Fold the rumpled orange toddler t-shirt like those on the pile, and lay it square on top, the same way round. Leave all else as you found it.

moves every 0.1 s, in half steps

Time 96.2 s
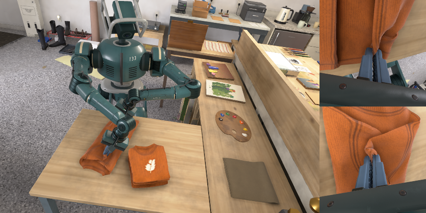C537 R460695404456590497410456496003e424629449 L466696471462590520412458524004e558635474

hold
hold
R500500500502500500510 L500500500500500500505
R500498500502500500514 L500500500500500500513
R502498500 L502498500
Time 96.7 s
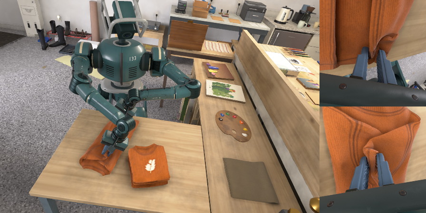C537 R460695404457590498410456496017e425630449 L466696471462590520412458524017e558634474

R502498500500500502508 L502496500500500500508
R502498500
R504498499 L504498499
R511496496 L511496496
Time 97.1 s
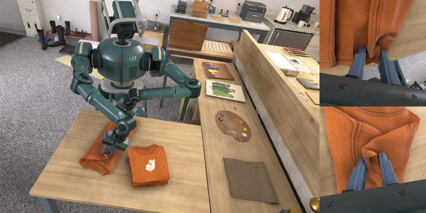C537 R460694404456590498410456496024e426630449 L466695470462590520412458524024e559634474

R521494493500500500504 L519492494500500500503
R527492492 L525490493
R527488492500500498500 L527488492500498500500
R522486495499498496500 L525486493502494498500
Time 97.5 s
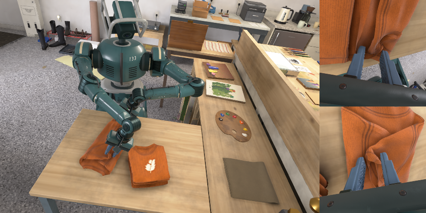C537 R466692402457590498410457496028e433631452 L472693469462590520412458523027e563634477

R513484501498494492504 L522484495501486496504
R507482505499492488500 L518482496501480494500
R503478505499492486500 L518482496501478494500
R504478507499492486500 L515482495501478494500
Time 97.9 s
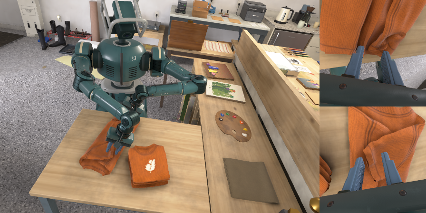C537 R467688403464593495407464491032e428627450 L476690468464592515408462510031e566631480

R502478510499490486503 L514482497501476494504
R500478510499490488500 L510482498503478493500e503476505
R498478509499492488500 L508482498503480493500
R498480509500494490500 L504484499501484494500
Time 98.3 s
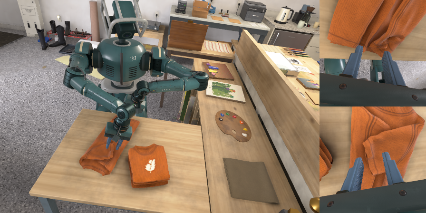C537 R467684405472596493405472485035e419622448 L477686468466593511406466497035e567626482

R496484509500496492500 L504488501501486496500
L502492502
R498496502
hold
hold
